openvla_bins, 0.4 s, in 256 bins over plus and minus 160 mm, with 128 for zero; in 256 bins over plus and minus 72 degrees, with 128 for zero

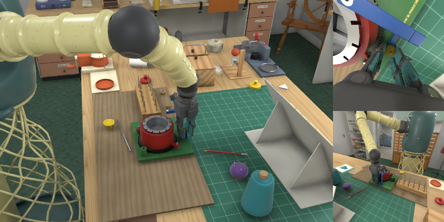R 75 78 1340, 0 81 58, 91 -24 33, 25. Base. Camera 919, 0 -81 -58

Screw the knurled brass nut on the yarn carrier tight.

125 129 127 127 153 146 48 128 128 128
